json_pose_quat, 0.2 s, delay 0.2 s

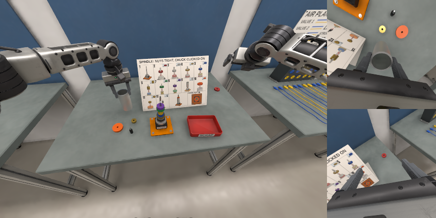R 616 -349 286, 73 -22 -64, -30 -96 0, 110. L 566 208 160, 0 -1 -100, -38 93 -1, 55. Base. Head 0 46. Camera 121 0 508, 70 0 -72, 0 -100 0
{"right": {"position": [0.616, -0.349, 0.286], "rotation": [0.062, 0.896, -0.136, 0.418], "gripper": 0.110}, "left": {"position": [0.566, 0.208, 0.160], "rotation": [0.001, 0.193, -0.981, 0.004], "gripper": 0.055}, "base": [0.000, 0.000, 0.000], "head": [-0.001, 0.802]}

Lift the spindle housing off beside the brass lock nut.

{"left": {"position": [0.570, 0.219, 0.104], "rotation": [-0.001, 0.157, -0.988, 0.002], "gripper": 0.043}, "head": [-0.002, 0.801]}
